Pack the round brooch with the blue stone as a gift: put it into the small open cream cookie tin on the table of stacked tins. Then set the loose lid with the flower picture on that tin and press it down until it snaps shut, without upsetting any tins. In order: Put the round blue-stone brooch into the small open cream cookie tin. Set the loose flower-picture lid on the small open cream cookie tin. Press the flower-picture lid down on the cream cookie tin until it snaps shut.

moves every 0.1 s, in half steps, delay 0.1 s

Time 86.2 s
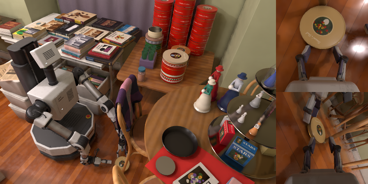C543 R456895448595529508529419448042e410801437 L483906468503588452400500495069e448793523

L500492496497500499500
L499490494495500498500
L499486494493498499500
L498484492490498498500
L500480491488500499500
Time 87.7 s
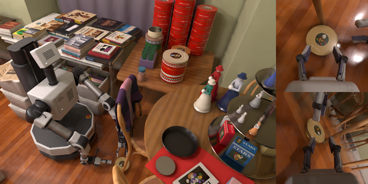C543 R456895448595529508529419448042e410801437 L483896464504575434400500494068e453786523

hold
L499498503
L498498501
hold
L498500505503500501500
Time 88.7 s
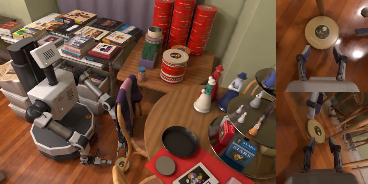C543 R456895448595529508529419448042e410801437 L483901469503581442400500495068e453787523

L498542514521500501500
L498534505518500500500
L500524496513498498500
L500514491508498498500
L501506488
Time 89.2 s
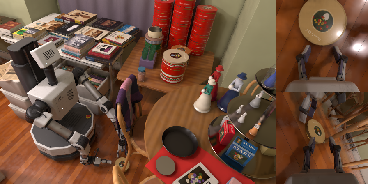C543 R456895448595529508529419448042e410801437 L482911470502589455400500494068e445799524

L501500488502500499500
L497498490
L498498492
L497498495
L498496496
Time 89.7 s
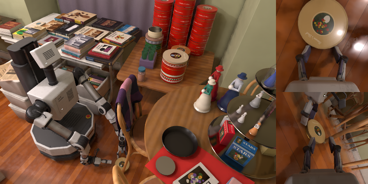C543 R456895448595529508529419448042e410801437 L483911468502590457400500494068e442802525

L498494496
L498490496496500500500
R501498502 L498486496
L498484496493498499500
L500482496493498499500
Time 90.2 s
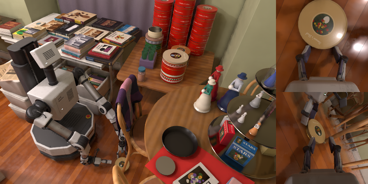C543 R456895448595529508529419448042e410801437 L483910468502589455400500495068e443800524

L501480497493500499500
L500478496493500499500
L500480496493500499500
L500482496493500499500
L500484496
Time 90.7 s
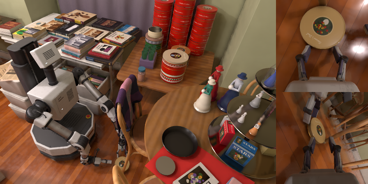C543 R456895448595529508529419448042e410801437 L483906468503587450400500495069e448794523

L500488496496498500500
L500492496
L500494496
hold
hold
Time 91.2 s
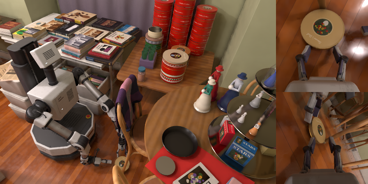C543 R456895448595529508529419448042e410801437 L483905468503586448400500494069e449792523

hold
L499494494497500499500
L499492494
L498490492496500500500
L498488492495498498500
L498486492495498498500
L500486491495500498500
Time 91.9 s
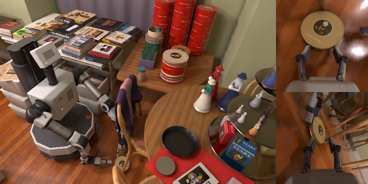C543 R456895448595529508529419448042e410801437 L483904467503585447400500494069e450790522

L500488491495500498500
L500490491496500500500
L500492491496500500500
hold
hold
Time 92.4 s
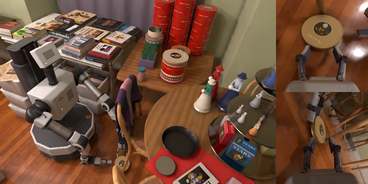C543 R456895448595529508529419448042e410801437 L483902467503583444400500495069e451788522

L499496494
hold
hold
R502504504495502498503
R505510509488506499495
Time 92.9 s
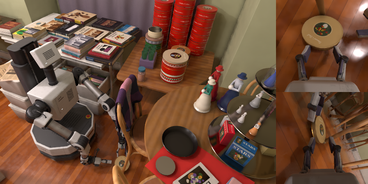C543 R456895448595529508529419448042e410801437 L483901467503583444400500495069e451788522

R507518514481510498500
R511522517477512498492
R514524515479510497500
R519524515483508497500
R520518508488506499500
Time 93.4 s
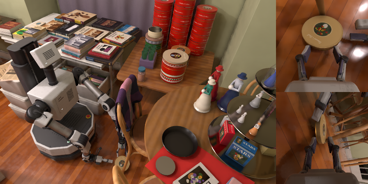C543 R458900451596527496524411460035e407807444 L483901467503583444400500495069e451788522

R518510504494504501500
R512502501
hold
hold
hold
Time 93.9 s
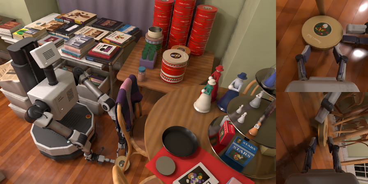C543 R462903452596527492522409464035e405810448 L483901467503583444400500495069e451788522

hold
hold
R502500499
hold
hold
R499498498
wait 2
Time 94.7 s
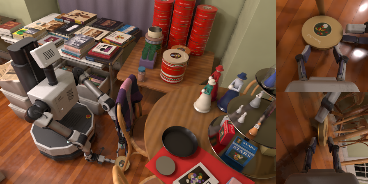C543 R462903452596527492522409464035e404811448 L483901467503583444400500495069e451788522

R504500500
R509502500
R516504501
R521504498
R523504497
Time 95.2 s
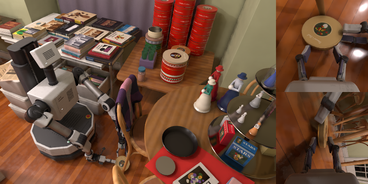C543 R465904452596527492522409464035e404812448 L483901467503583444400500495069e451788522

R523504497
R520504499
R513502500
R507500501
R504500500
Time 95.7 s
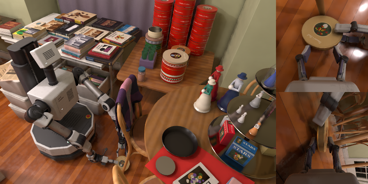C543 R470905451596527492522409464035e401814449 L483901467503583444400500495069e451788522

hold
hold
R500498500499500498465
hold
hold
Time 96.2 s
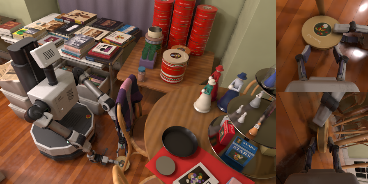C543 R471905451596526492522409464023e400815449 L483901467503583444400500495069e451788522

hold
L498500496
R498500501
hold
hold
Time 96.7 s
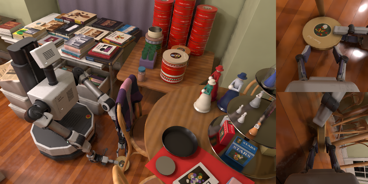C543 R471905451597524491520409465020e399816450 L483901466503582443400500495069e451788522

L499494512500500500509
L498488530499500503507
L491482556498494510500
R498500501 L483474572495490516494
R493494504502500504500 L480470580491486522500
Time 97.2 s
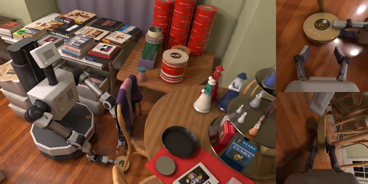C543 R471905451597524491519408465019e400816449 L481898476500581442401493491070e457780525

R485486510501500502500 L478468576487484527492
R477478516500500500500 L479468574486482530500
R472470516500498500500 L478468567486484530492
R473462514495490498500 L475468557485488532500
R474462511488480495500 L471470544485494532497
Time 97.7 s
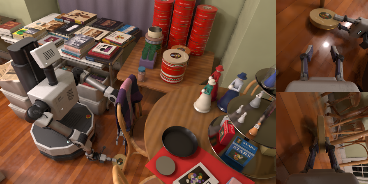C543 R465898454597522493519407468016e407808449 L475890494490572431408467479054e465774537

R477472503484476490500 L471474526485500532500
R479480497481472485500 L471474513484504535500
R478484493478472480500 L470476502484508535500
R480484492479474477500 L470478495485512532496
R478484493479474477500 L471478492485512532500
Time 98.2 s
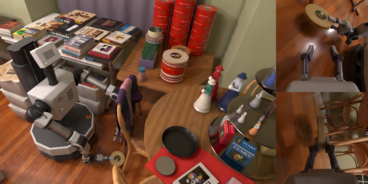C543 R459894454599512511513402486016e406808442 L468884498470558424420442487048e467775543

R478484496480474479500 L471478492487512531500
R478484496480472479500 L474480493487512531500
R479484497481470480500 L474480493488512533495
R476484497483468484500 L474480493488512533500
R475482499484468486500 L473480491487512531500
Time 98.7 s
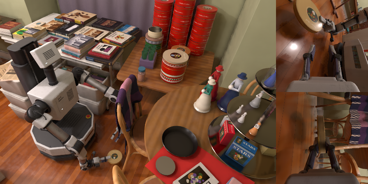C543 R453890453593498537495400506016e399812433 L461879495446535423442419504042e463786544

R476482501485466488500 L474482493486510530500
R476484501487464488500 L479484495488508524500
R474484502488462490500 L485488497491506518500
R474484502487462493500 L490490498495504512503
R477484503488462495500 L493494499496502506503
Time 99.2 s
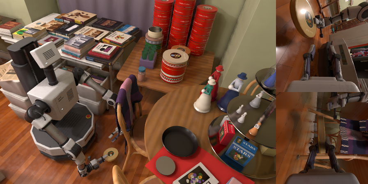C543 R447886454578496562483402514016e398811426 L456875494435518426459410514042e458795545

R476486501488462495500 L497496499498500501495
R476484501488462495500
R474484502488462495500 L500498500500500500500
R477484503488462495500
R477484503488462495500
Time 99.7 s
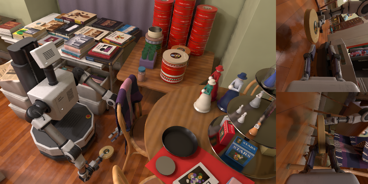C543 R439883454550501586473405517016e400805418 L456875494435516426461409515040e457796545

R476484501487462493500
R476484501487462493500
R476486501488466495500
R480488501489470497500
R485490501492476497500
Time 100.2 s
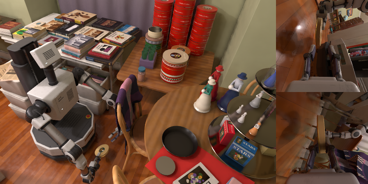C543 R433880454524509597463409517016e403800416 L456875494435516426461409515040e457796545

R492492502496484497500
R496494502499492498500
hold
R500498500
hold
L497498499
L492500488499500498500
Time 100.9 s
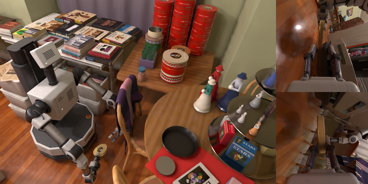C543 R432879454514511598460410516016e404798416 L456875494435516426461409515040e457796545

L483502475496502497500
L474504462495502496500
L469506457497502495500
L471506461
L474504466
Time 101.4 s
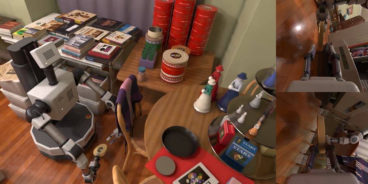C543 R432879454514511598460410516016e404798416 L450876486434516427458411518040e455797539

L477504472
L476504474
L477504478
L481502480
L490500489
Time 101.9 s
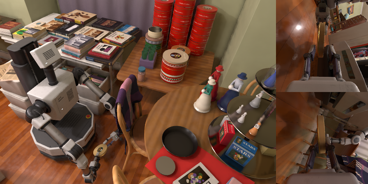C543 R432879454514511598460410516016e404798416 L444878479434516427458411518040e452797534

hold
hold
L499498503499500498460
hold
L500498500
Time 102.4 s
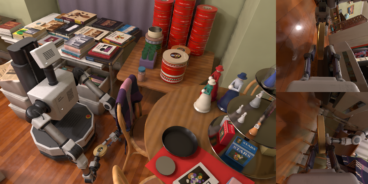C543 R432879454514511598460410516016e404798416 L443878478434516426458411518032e452797534

hold
hold
hold
hold
hold
R501500502496500502528
